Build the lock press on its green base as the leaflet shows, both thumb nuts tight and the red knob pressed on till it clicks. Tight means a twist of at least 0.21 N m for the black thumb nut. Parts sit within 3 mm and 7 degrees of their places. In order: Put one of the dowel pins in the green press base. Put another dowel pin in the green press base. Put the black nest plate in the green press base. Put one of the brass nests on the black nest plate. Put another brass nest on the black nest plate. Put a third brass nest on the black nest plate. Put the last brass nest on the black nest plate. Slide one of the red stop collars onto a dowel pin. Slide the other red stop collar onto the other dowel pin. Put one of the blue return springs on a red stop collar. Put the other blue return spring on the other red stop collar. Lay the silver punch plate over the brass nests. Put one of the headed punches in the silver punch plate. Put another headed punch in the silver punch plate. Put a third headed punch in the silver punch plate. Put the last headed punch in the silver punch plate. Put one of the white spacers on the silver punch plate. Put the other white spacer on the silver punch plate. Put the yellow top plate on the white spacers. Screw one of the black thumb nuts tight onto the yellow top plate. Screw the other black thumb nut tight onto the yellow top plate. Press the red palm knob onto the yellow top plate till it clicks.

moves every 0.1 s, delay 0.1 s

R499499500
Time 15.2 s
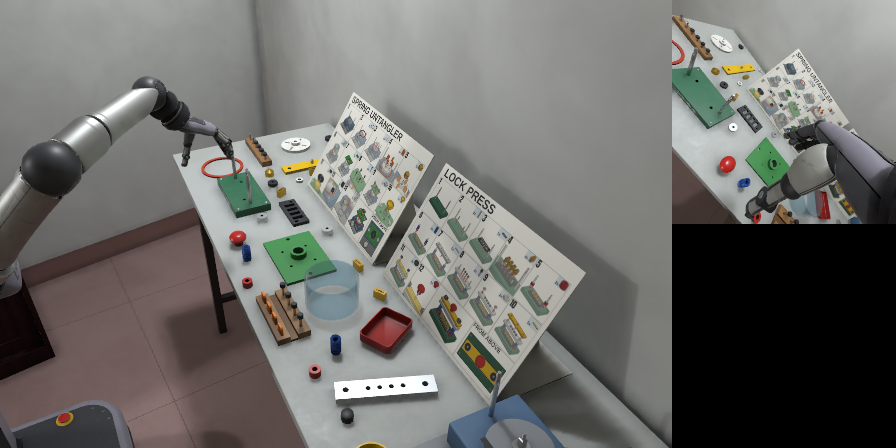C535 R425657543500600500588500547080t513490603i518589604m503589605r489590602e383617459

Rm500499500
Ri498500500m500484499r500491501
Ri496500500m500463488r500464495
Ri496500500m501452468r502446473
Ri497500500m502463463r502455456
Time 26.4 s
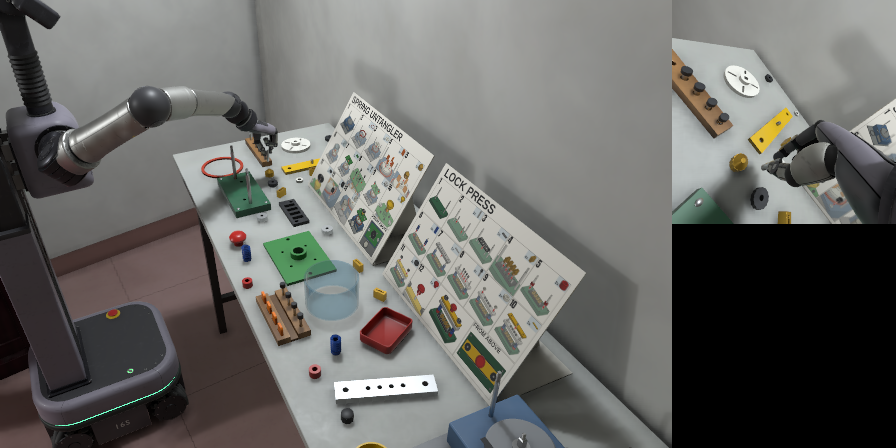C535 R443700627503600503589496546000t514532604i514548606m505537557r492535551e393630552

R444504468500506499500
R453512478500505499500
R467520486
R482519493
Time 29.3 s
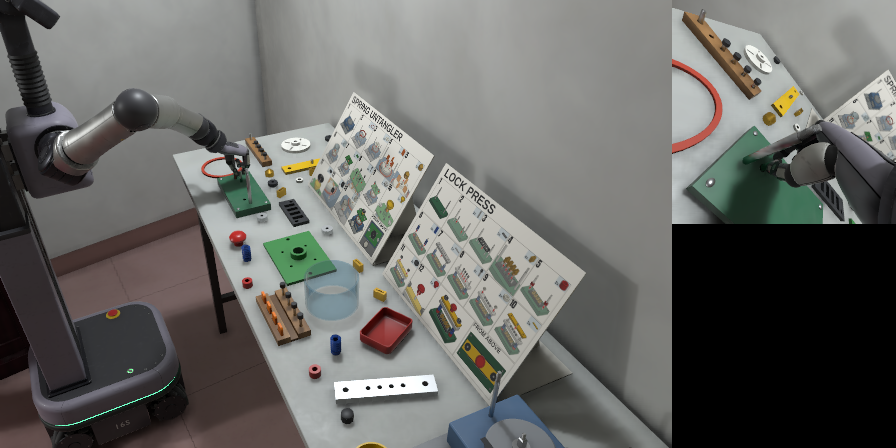C535 R428710619506600501591494541000t513531605i514547606m505537557r492535551e391629546

R499507501
R499506500
hold
hold
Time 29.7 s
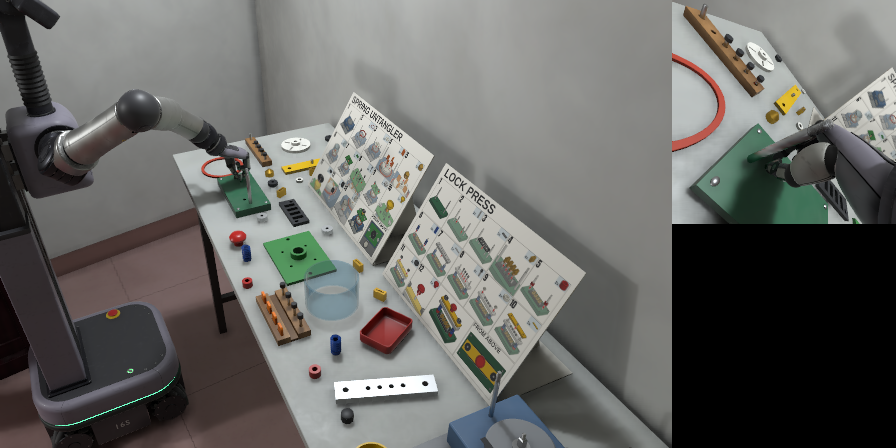C535 R428712619506600501591494541000t513531605i514547606m505537557r492535551e392630546

hold
hold
Rt500504499i500497499
Rt500501500i500499500
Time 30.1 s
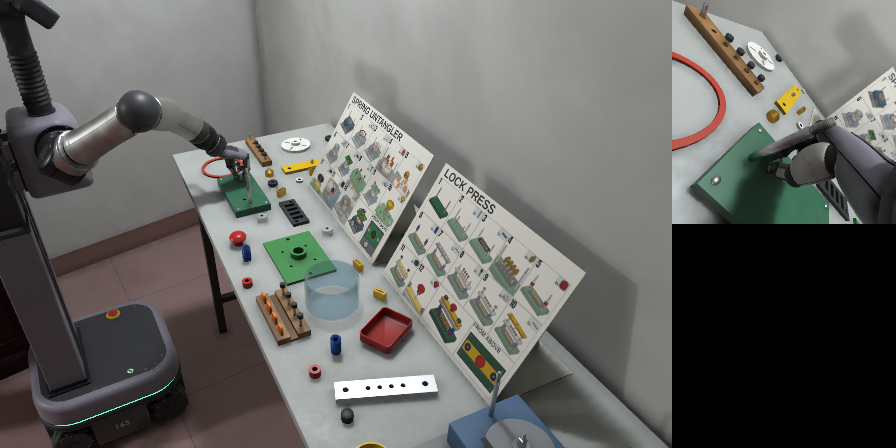C535 R428712619506600501591494541000t513531605i514547605m505537557r492535551e392630546

Rt500499500i500501500
Rt500498500i500502500
Rt500496500i500504500
Rt500495500i499505500
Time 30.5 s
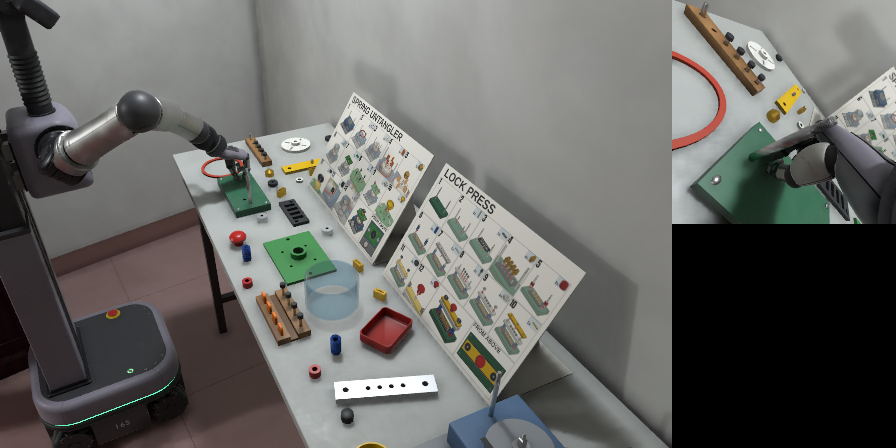C535 R428713619506600501591494541002t513528605i514550606m505537557r492535551e392630546

Rt500494500i499506500m500500502r500499502
Rr500499503
Rr500499504
Rm500500502
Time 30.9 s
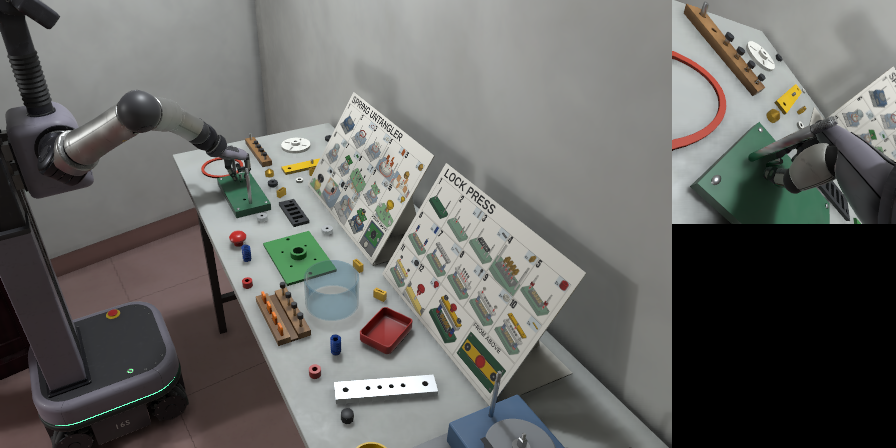C535 R428713619506600501591494541009t513524605i513555606m505537559r492534554e392630546

hold
Rm500500502
R500496501m500500502
R502485499499500500500
R507474495497501500500e491489494
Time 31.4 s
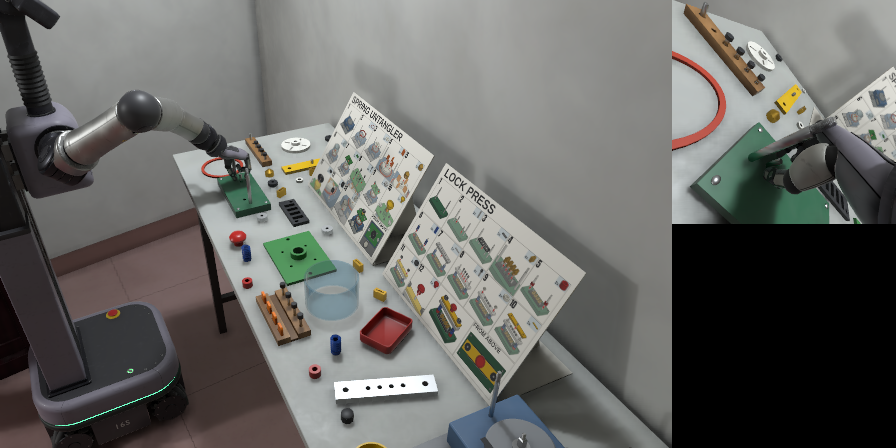C535 R428712619506600501591494541010t513523605i513555606m506537562r492534555e391629546

R518467486492504499500e489486495
R529466478488507498500
R534470474486508497500
R531475476487507498500
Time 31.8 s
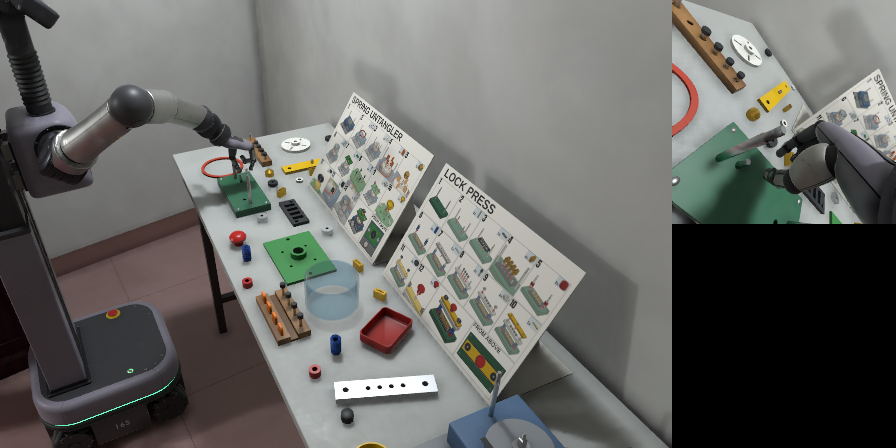C535 R436702613507599491593497536010t513523605i513555606m506537562r492534555e388625545

R521484484491505498500
hold
hold
R500499500499500500500
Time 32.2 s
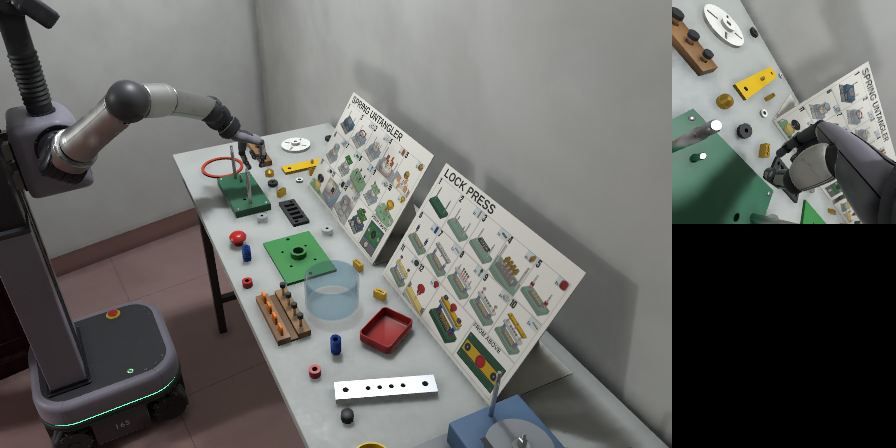C535 R441698609508598483595498532010t513523605i513555606m506537562r492534555e387624546

R499499501
hold
hold
hold
B501500504
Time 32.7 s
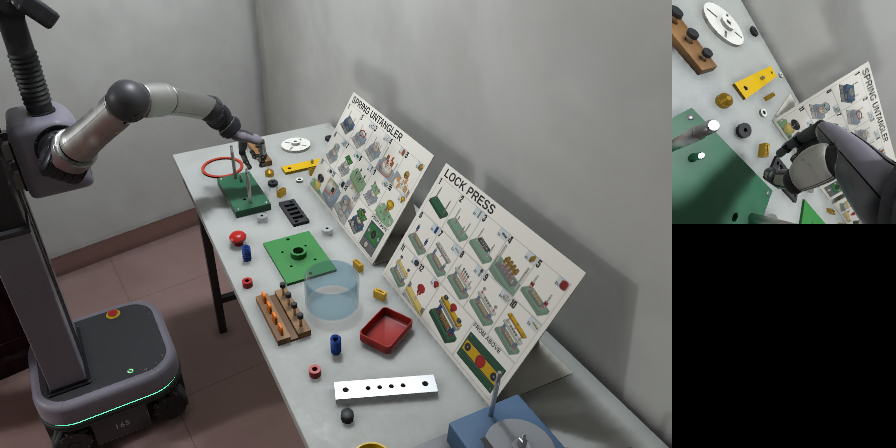C535 R441698609508598482595498532010t513523605i513555606m506537562r492534555e387624546

B503499516
B507498532
B510496548
B513496560
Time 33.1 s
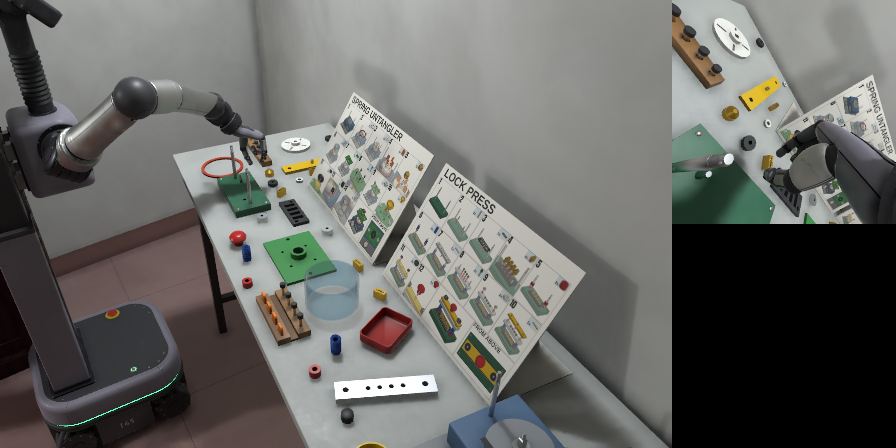C535 R441698620509598483592498540010t513523605i513555606m506537562r492534555e393624553

B515496569
B516496574
B516495575
B515495572
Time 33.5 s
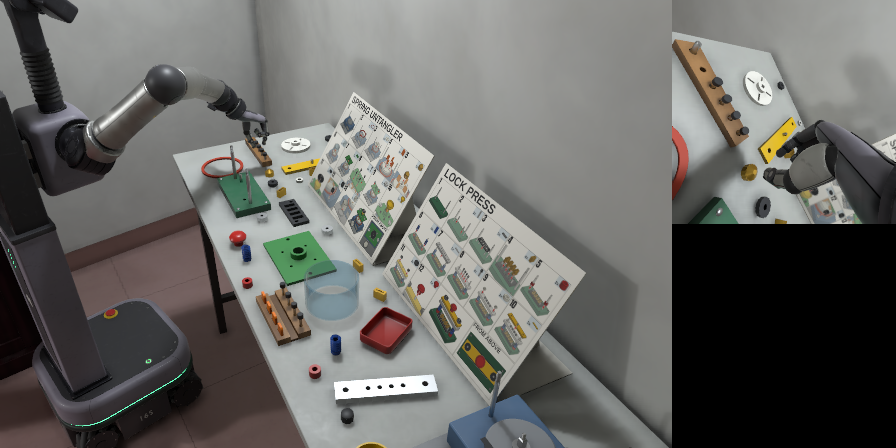C535 R438698650512598485582499558010t513523605i513555606m506537562r492534555e404624575

B513496564
B511497554
B508498540
B505498524
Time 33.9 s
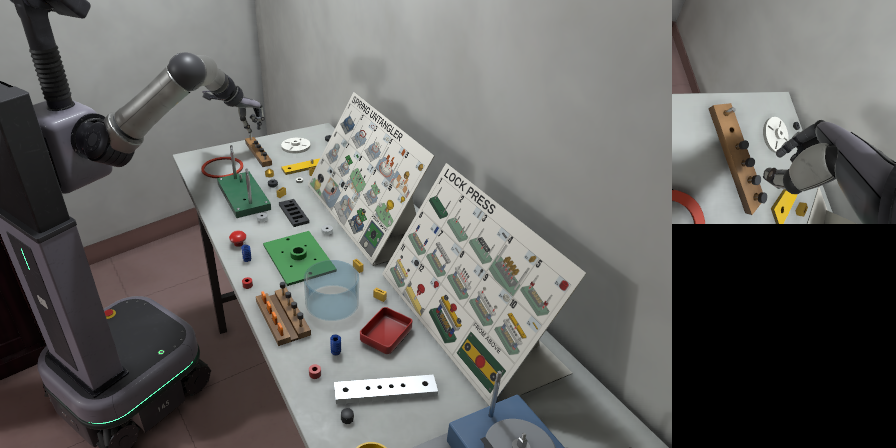C535 R432698673514598487572499570010t513523605i513555606m506537562r492534555e410624592

hold
hold
hold
hold
